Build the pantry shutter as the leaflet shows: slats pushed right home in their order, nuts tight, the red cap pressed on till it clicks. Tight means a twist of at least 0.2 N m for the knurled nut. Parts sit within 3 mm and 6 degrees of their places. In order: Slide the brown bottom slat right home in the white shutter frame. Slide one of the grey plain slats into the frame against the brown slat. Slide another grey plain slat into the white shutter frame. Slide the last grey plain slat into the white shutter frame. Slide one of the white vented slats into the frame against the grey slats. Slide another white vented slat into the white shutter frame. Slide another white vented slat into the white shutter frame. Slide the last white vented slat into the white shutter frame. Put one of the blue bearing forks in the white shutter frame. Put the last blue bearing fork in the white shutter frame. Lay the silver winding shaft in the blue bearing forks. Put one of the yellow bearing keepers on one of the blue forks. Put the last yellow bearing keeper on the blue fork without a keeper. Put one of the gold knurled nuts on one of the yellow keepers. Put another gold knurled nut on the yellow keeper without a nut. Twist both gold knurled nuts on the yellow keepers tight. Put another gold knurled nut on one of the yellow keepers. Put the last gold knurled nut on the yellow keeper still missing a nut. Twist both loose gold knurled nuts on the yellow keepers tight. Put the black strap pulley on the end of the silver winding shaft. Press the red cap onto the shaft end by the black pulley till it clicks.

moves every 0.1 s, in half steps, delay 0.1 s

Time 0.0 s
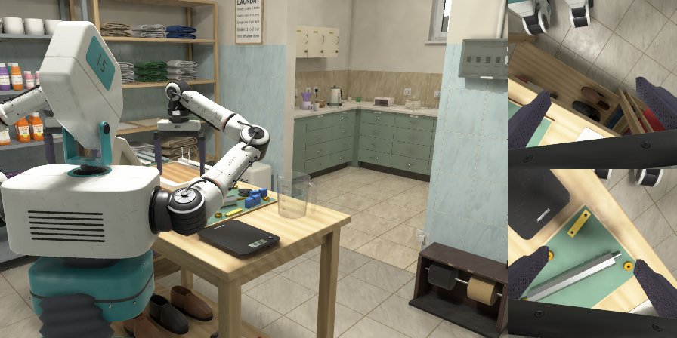C515 R443597587500600500400500507128e501563554 L364592571500600500400500506128e298559557

hold
R500496500 L500496500
R500486500e500486500 L500486500e500486500
R500474500e500472500 L500474500e500472500
R500462500e500462500 L500462500e500462500
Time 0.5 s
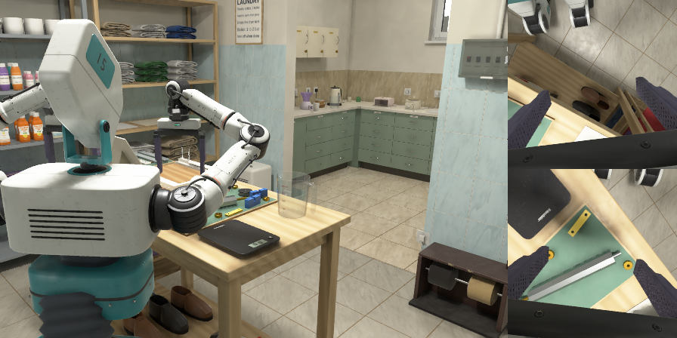C515 R443594588500600500400500507128e501562554 L364589571500600500400500506128e298558557

R500452500e498456500 L500452500e502456500
R500448500e496454500 L500450500e502454500
R500454498e498458500 L500456500e502458500
R500460500e500460500 L500460500e500460500
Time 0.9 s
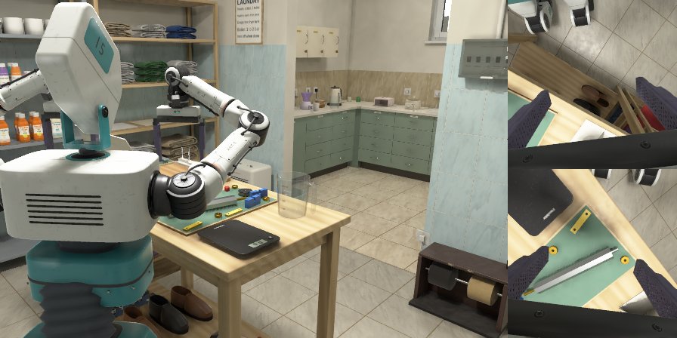C515 R443584587500600500400500507128e501552554 L364579571500600500400500506128e299548557

R500462500e500458500 L500460500e500460500
R500460500e500458500 L500460500e500460500
R500460500e500460500 L500460500e500460500
R500460500e500460500 L500460500e500460500
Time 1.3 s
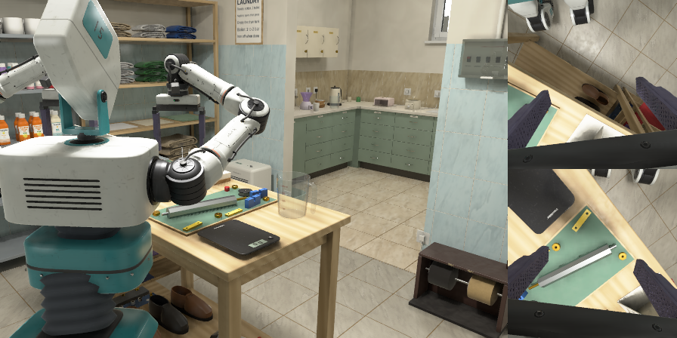C515 R443575587500600500400500507128e501543554 L364570571500600500400500506128e299539557

R500462500e500462500 L500462500e500460500
R500462500e500462500 L500462500e500460500
R500462500e500462500 L500462500e500462500
R500462500e500462500 L500462500e500462500
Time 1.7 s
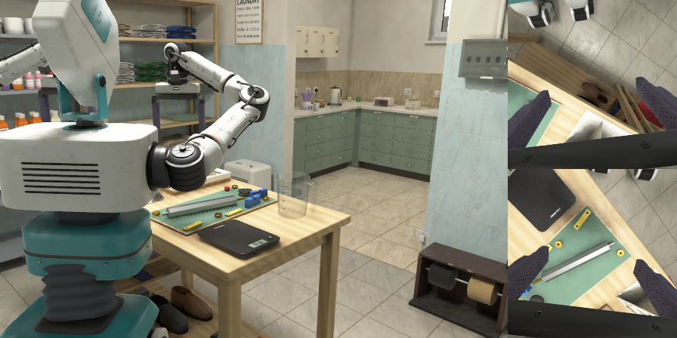C515 R443567587500600500400500507128e501535554 L364562571500600500400500506128e299531557

R500464500e500462500 L500464500e498464500
R500472500e502466500 L500472500e496466500
R500484500e504476502 L500484500e496476500
hold
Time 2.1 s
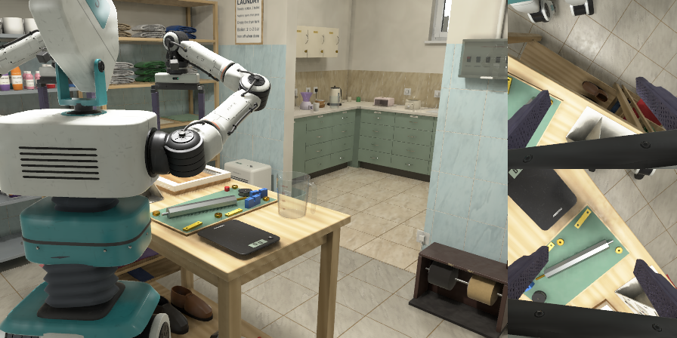C515 R443560587500600500400500507128e501527554 L364555571500600500400500506128e298523557

hold
hold
hold
hold
B500500499
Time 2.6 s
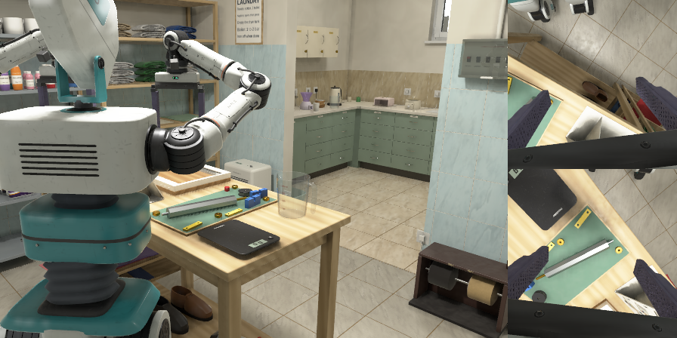C515 R443560587500600500400500507128e501526554 L364555571500600500400500506128e298521557

B500500496
B500500492
B500500487
B500500482
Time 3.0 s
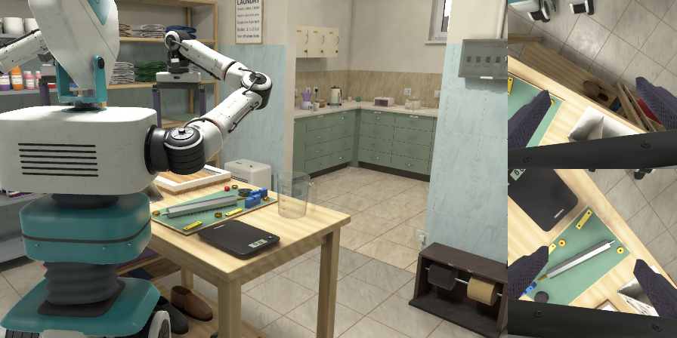C515 R445559586500600500400500509128e503525552 L366555572500600500400500509128e300521560

B500500478
B500500473
B500500469
B500500464
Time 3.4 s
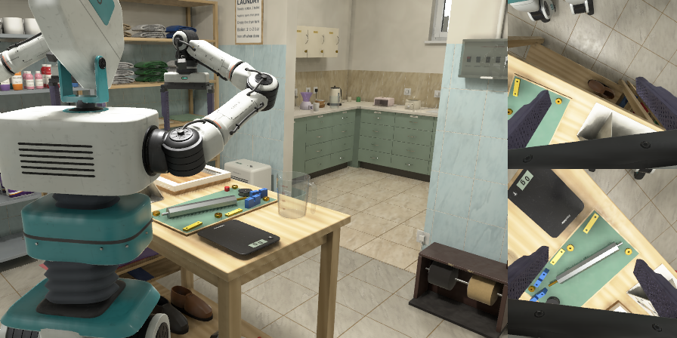C515 R452559583500600500401500516128e506525546 L371555574500600500401500515128e304521565

R502500500 B500500460
L502500500 B500500456
B500500453
B500500449
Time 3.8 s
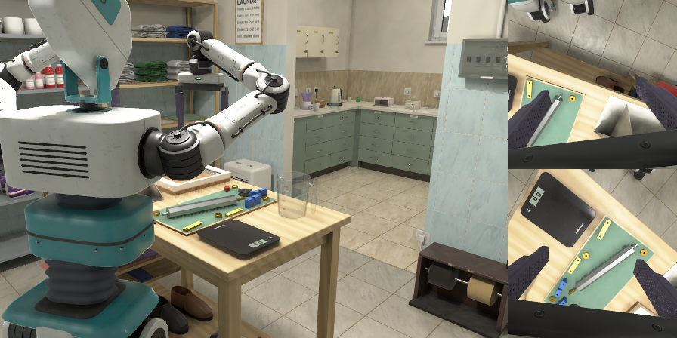C515 R464560576500600500404500528128e513526533 L383555577500600500404500528128e314521576

B500500445
B500500441
B500500438
B500500434
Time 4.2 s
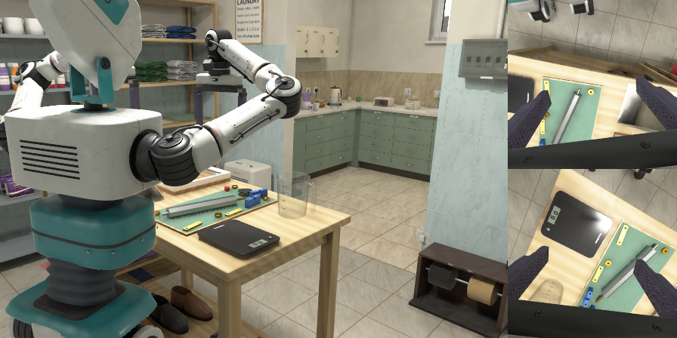C515 R478560564500600500410500544128e519526514 L399555579500600500410500544128e331521589

B500500431
B500500429
R500500498 B500500427
B500500424
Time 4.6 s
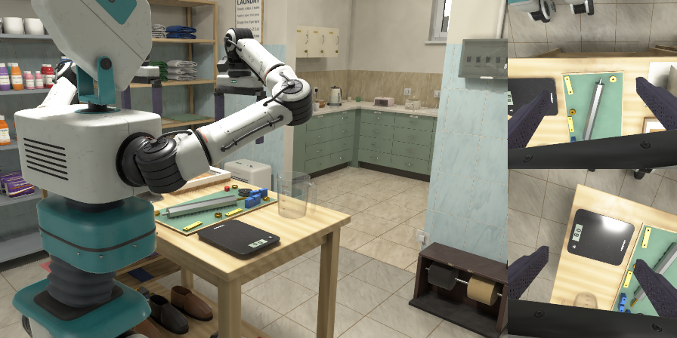C515 R495560543500600500423500564128e523526482 L421555576500600500423500564128e361521604

B500500422
L502498500 B500500420
B500500419
L500500500 B500500417
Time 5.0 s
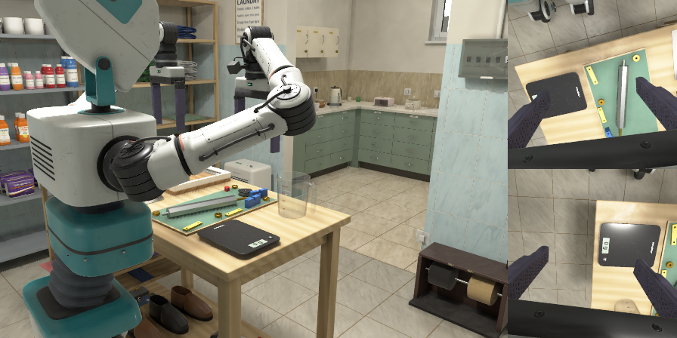C515 R505560522500600500439500579128e520526460 L440554570500600500439500579128e383521609

B500500416
B500500415
B500500414
B500500414
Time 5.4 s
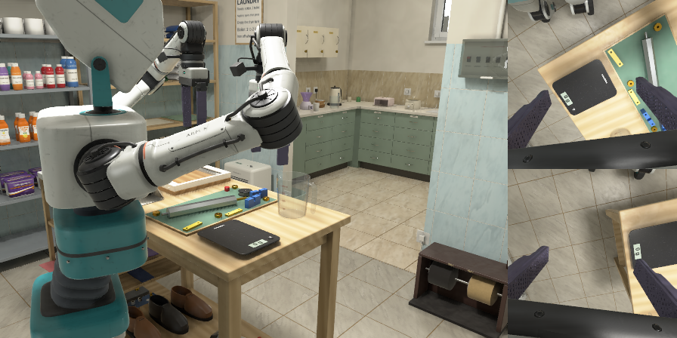C515 R511560494500600500461500592128e509526430 L461554557500600500461500592128e415521610

B500500414
B500500414
B500500414
B500500415
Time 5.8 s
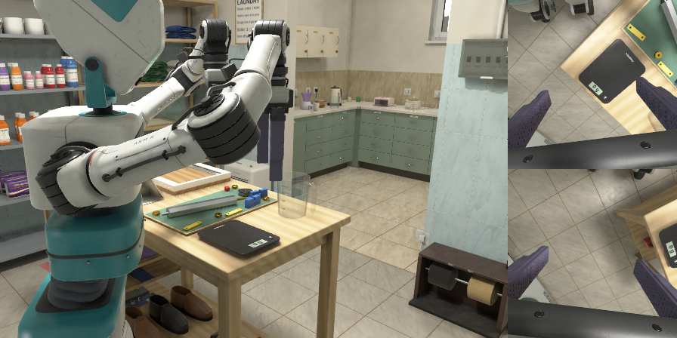C515 R509560465500600500487500599128e491526403 L477554539500600500486500599128e447521602

B500500416
B500500417
B500500418
B500500420
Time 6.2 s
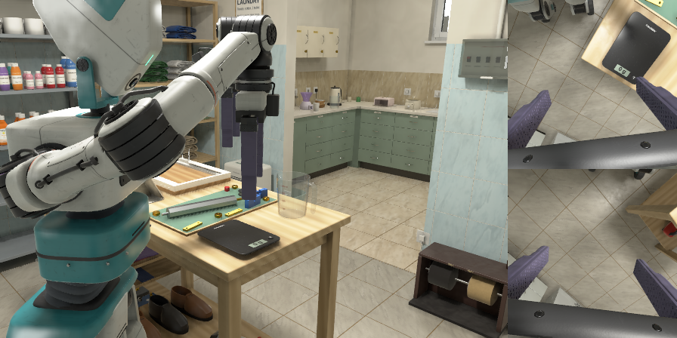C515 R500560438500600500512500599128e467526383 L488554518500600500512500599128e475521586

B500500422
B500500424
B500500426
B500500428
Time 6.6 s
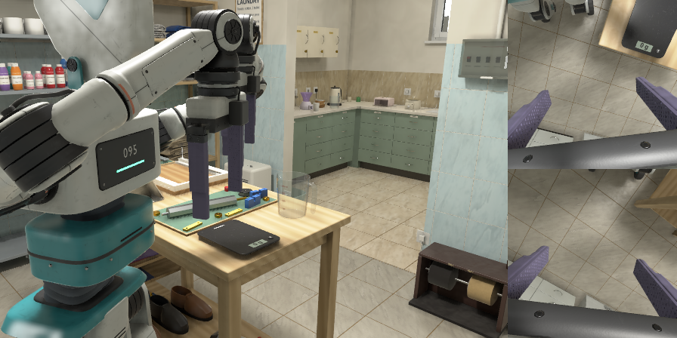C515 R486560416500600500535500594128e440526370 L493554496500600500535500594128e497521565

B500500431
B500500434
B500500437
B500500440
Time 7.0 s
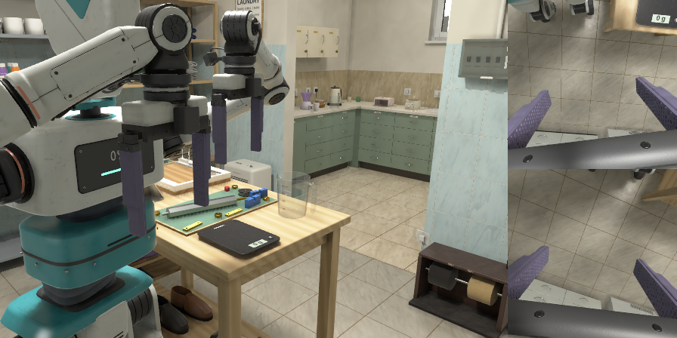C515 R469560400500600500554500584128e415526364 L494554477500600500554500584128e512521543

B500500444
B500500448
B500500452
L500500502 B500500456
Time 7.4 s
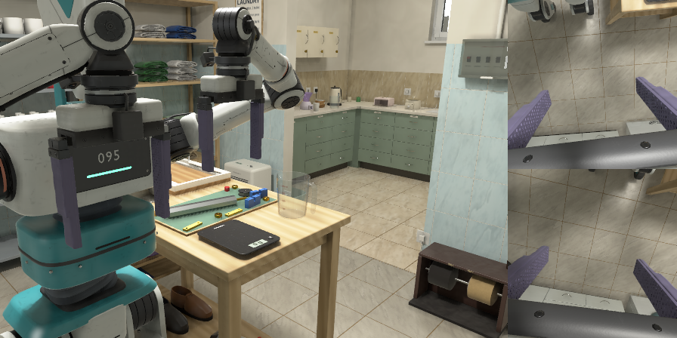C515 R452560388500600500569500573128e389526364 L490554460500600500568500573128e521521519

B500500459
B500500463
R502500500 B500500468
B500500473
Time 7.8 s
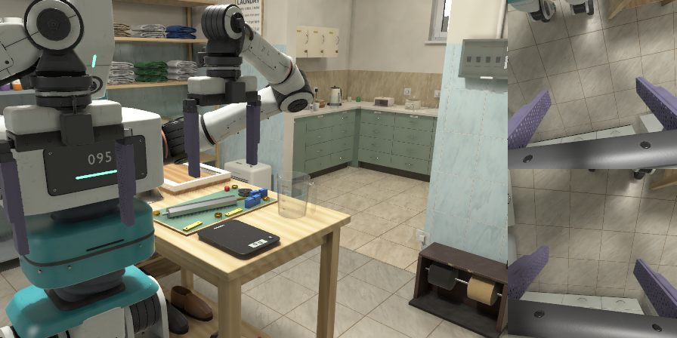C515 R442560384500600500576500565128e378526366 L487554451500600500576500565128e524521508

B500500477
B500500481
B500500486
L500500502 B500500491
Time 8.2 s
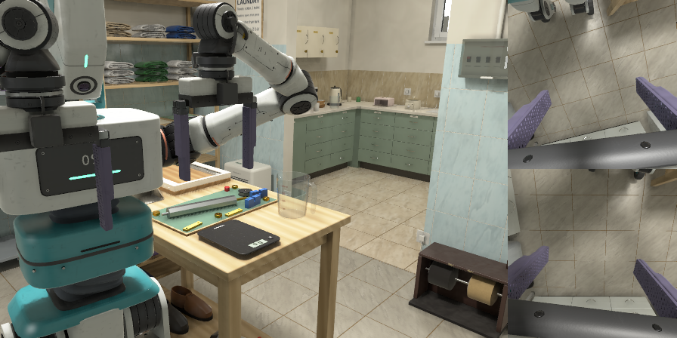C515 R435560381500600500580500560128e370526368 L485554445500600500580500560128e525521499

R502500502 B500500496
B505500499
B517500500
B532500500
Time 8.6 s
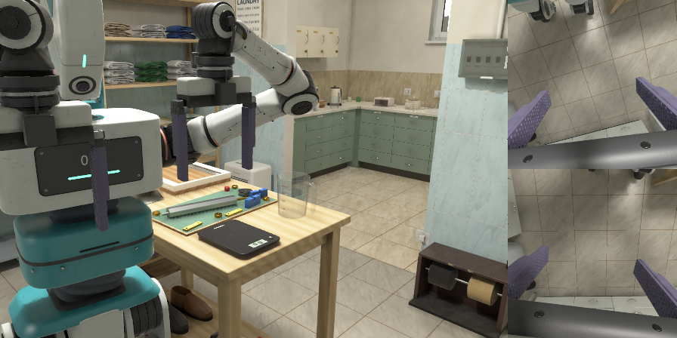C515 R435559380500600500581500559128e369526368 L485554444500600500580500559128e526521496

B545500500
R503502494 B553500500
B554500500
L500500500 B550500500
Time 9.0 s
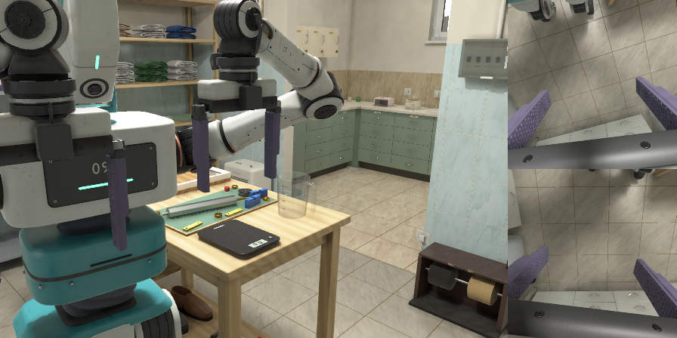C515 R447559363500600500581500559128e379525353 L497554427500600500580500559128e536521482

B541500500
B528500500
B512500500
hold
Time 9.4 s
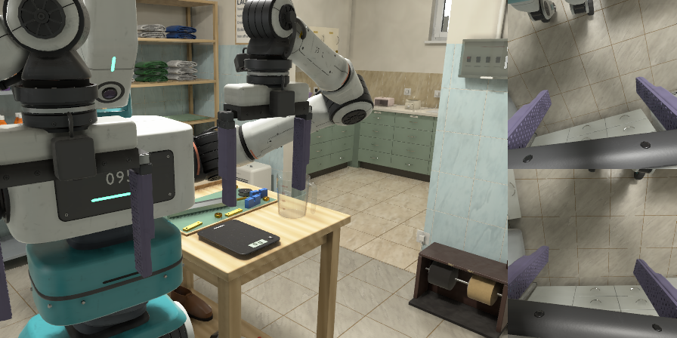C515 R457560350500600500581500559128e390525339 L507555413499600500580500559128e547521467

hold
B502500501
B505500505
B508500511
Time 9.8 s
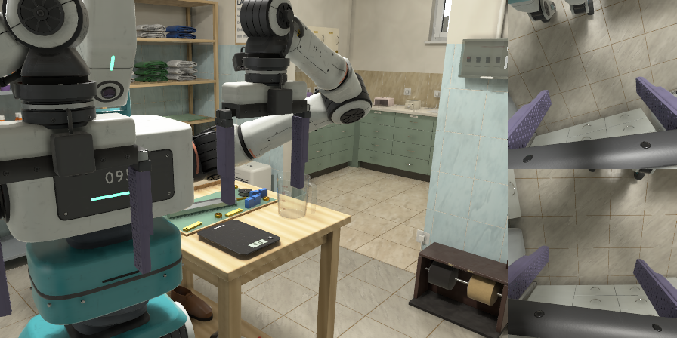C515 R457559351500600500580500559128e391525338 L506554414500600500580500560128e548521467

B510500518
B514500524
B517501530
B520501536
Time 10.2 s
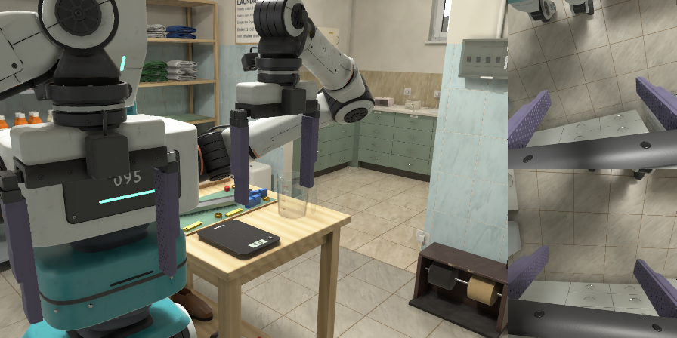C515 R466559349500600500577500564128e399525333 L512554415500600500577500564128e550521470

B523501541
R502500502 L500500502 B526501546
B529501552
B532501557
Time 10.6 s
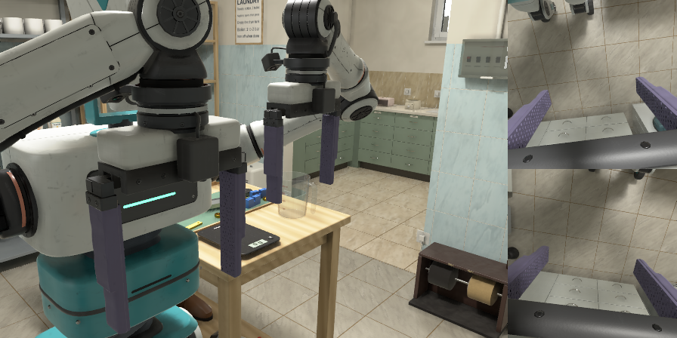C515 R490559347500600500566500575128e428525321 L525554420500600500566500575128e554521480

L502500502 B534502561
B537502565
B539503569
B540503573
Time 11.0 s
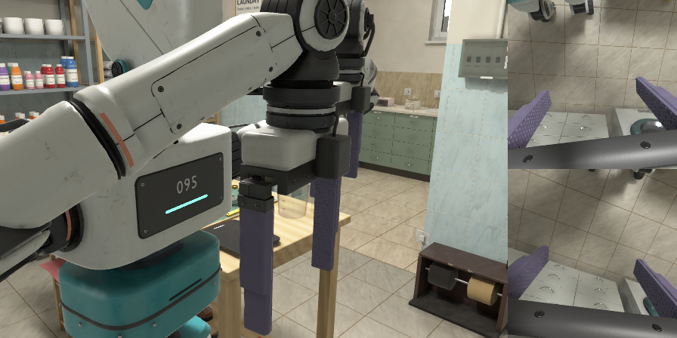C515 R521559351500600500550500587128e465525313 L541554429500600500550500587128e557521494

R502500502 B542503576
B544503578
B545503580
B545503582
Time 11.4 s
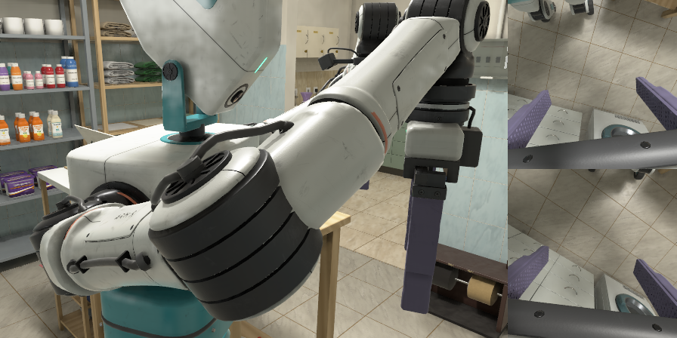C515 R551559361500600500531500595128e499525312 L555554442500600500531500595128e558521506

B546504584
B547504584
B547504584
B547504584
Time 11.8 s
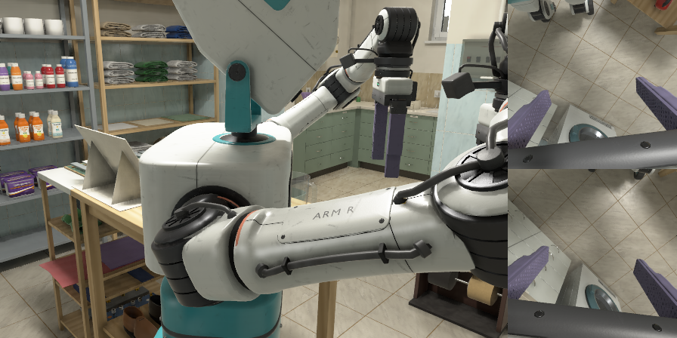C515 R585559382500600500506500600128e547525321 L568554461500600500506500600128e554521524

B546503584
B546503583
B545503581
B544503579
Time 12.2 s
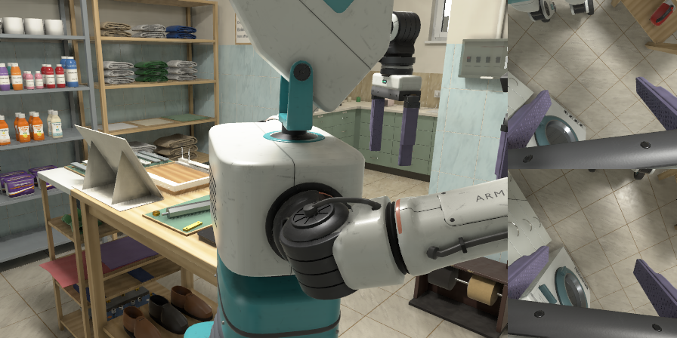C515 R613559411500600500480500598128e591525342 L576554482500600500480500598128e547522540

B542503576
B541503573
B539503570
B537502567
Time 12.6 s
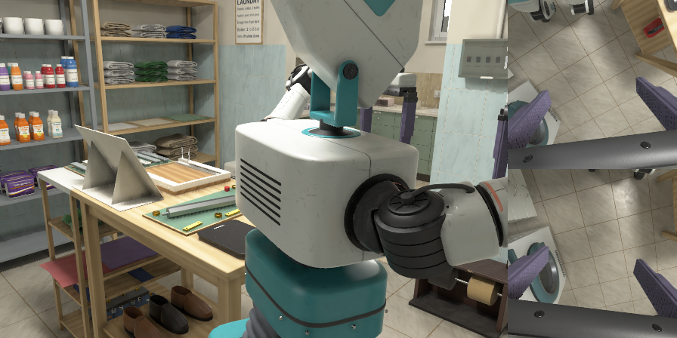C515 R630559442500600500458500591128e626525371 L578554503500600500458500591128e536521553

B535502563
B532502558
B530502553
R500500498 B527501548
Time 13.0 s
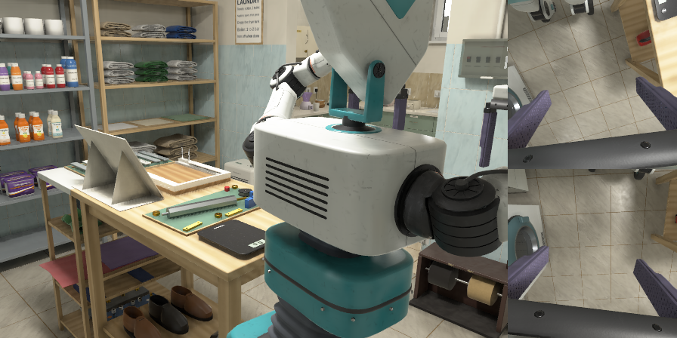C515 R640559473500600500441500580128e652525407 L576554522500600500440500580128e523522563

B524501543
B520500537
L500500498 B517500531
B514500525
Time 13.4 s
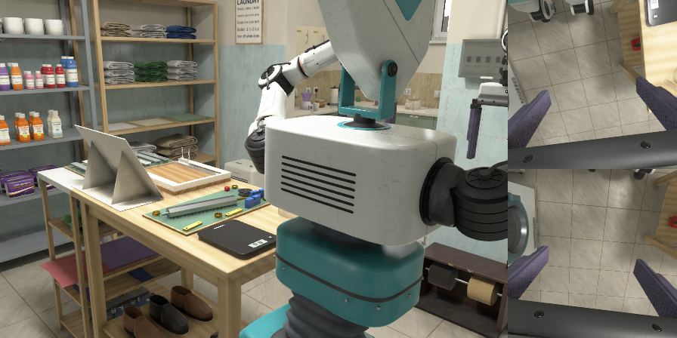C515 R642560489500600500432500574128e661525422 L573554531500600500432500573128e517522566

B511500519
L500500500 B508500513
R500498498 B504500507
B503500502
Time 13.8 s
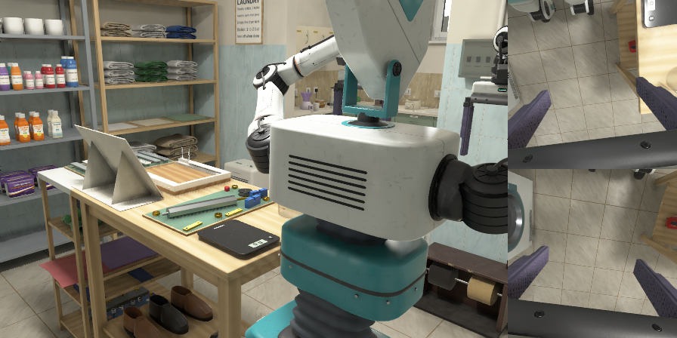C515 R643559497500600500428500570128e666525434 L572555536500600500428500570128e514521568

B506500500
L502500500 B513500500
R502502502 B521500500
B529500500
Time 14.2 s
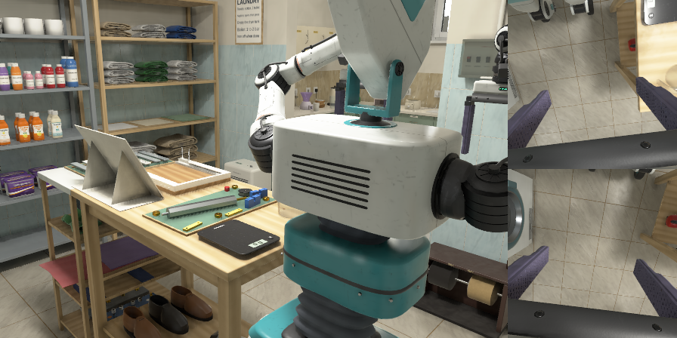C515 R645559499500600500428500570128e668525436 L575554538500600500428500570128e515521570

R502502502 B536500500
B541500500
B547500500
B552500501
